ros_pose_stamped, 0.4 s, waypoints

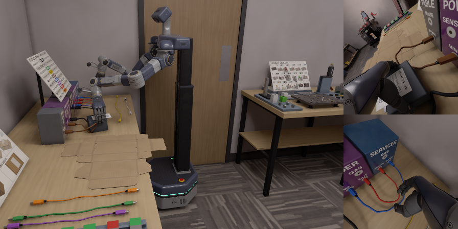R 569 -93 143, 9 38 -92, 29 -89 -34, 29, tips 15 25 125, 23 68 125, 6 69 126, -10 40 66, -22 39 59. L 556 361 67, 6 3 -100, 18 -98 -1, 96, tips 16 14 121, 21 -117 117, 3 -115 121, -13 -116 117, -28 -107 100. Base. Camera 423 1939 667, -21 -91 -35, -98 21 2
right_pose: {position: {x: 0.5690, y: -0.0925, z: 0.1428}, orientation: {x: -0.970, y: -0.133, z: -0.074, w: 0.188}}
right_gripper: {position: 0.0288}
right_thumb: {thumb_x: 0.0148, thumb_y: 0.0248, thumb_z: 0.1246}
right_index: {index_x: 0.0231, index_y: 0.0683, index_z: 0.1252}
right_middle: {middle_x: 0.0059, middle_y: 0.0688, middle_z: 0.1256}
right_ring: {ring_x: -0.0099, ring_y: 0.0401, ring_z: 0.0660}
right_little: {little_x: -0.0217, little_y: 0.0390, little_z: 0.0594}
left_pose: {position: {x: 0.5563, y: 0.3606, z: 0.0668}, orientation: {x: -0.995, y: -0.090, z: -0.031, w: 0.010}}
left_gripper: {position: 0.0960}
left_thumb: {thumb_x: 0.0156, thumb_y: 0.0136, thumb_z: 0.1214}
left_index: {index_x: 0.0206, index_y: -0.1171, index_z: 0.1174}
left_middle: {middle_x: 0.0031, middle_y: -0.1155, middle_z: 0.1214}
left_ring: {ring_x: -0.0132, ring_y: -0.1158, ring_z: 0.1174}
left_little: {little_x: -0.0285, little_y: -0.1074, little_z: 0.1003}
base: {forward: 0.0000, left: 0.0000, turn_left: 0.000}

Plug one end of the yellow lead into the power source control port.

right_pose: {position: {x: 0.5679, y: -0.0941, z: 0.1429}, orientation: {x: -0.970, y: -0.133, z: -0.075, w: 0.189}}
right_gripper: {position: 0.0287}
right_thumb: {thumb_x: 0.0144, thumb_y: 0.0244, thumb_z: 0.1248}
right_index: {index_x: 0.0232, index_y: 0.0683, index_z: 0.1252}
right_middle: {middle_x: 0.0059, middle_y: 0.0687, middle_z: 0.1256}
right_ring: {ring_x: -0.0100, ring_y: 0.0401, ring_z: 0.0654}
right_little: {little_x: -0.0214, little_y: 0.0390, little_z: 0.0594}
left_pose: {position: {x: 0.5617, y: 0.3273, z: 0.0728}, orientation: {x: -0.999, y: -0.032, z: -0.033, w: 0.003}}
left_thumb: {thumb_x: 0.0160, thumb_y: -0.0227, thumb_z: 0.1242}
left_index: {index_x: 0.0208, index_y: -0.0947, index_z: 0.1244}
left_middle: {middle_x: 0.0043, middle_y: -0.1001, middle_z: 0.1236}
left_ring: {ring_x: -0.0122, ring_y: -0.1071, ring_z: 0.1203}
left_little: {little_x: -0.0283, little_y: -0.1069, little_z: 0.1009}
base: {forward: 0.0000, left: -0.0001, turn_left: 0.000}
